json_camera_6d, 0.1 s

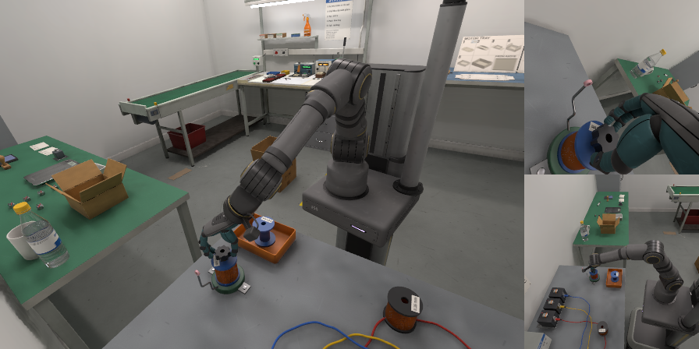R -91 177 589, 9 85 51, -98 0 18, 38, tips 11 13 104, 20 64 105, 5 63 105. Base. Camera 539, -8 -86 -51
{"arm": {"position": [-0.091, 0.177, 0.589], "rotation": [-0.156, 0.521, -0.839, -0.984, -0.004, 0.180], "gripper": 0.038, "thumb": [0.011, 0.013, 0.104], "index": [0.020, 0.064, 0.105], "middle": [0.005, 0.063, 0.105]}, "base": [0.000, 0.000, 0.000]}

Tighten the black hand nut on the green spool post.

{"arm": {"position": [-0.090, 0.177, 0.588], "rotation": [0.437, 0.427, -0.791, -0.895, 0.294, -0.336], "gripper": 0.042, "thumb": [0.012, 0.011, 0.104], "index": [0.020, 0.065, 0.105], "middle": [0.005, 0.065, 0.105]}, "base": [0.000, 0.000, 0.000]}
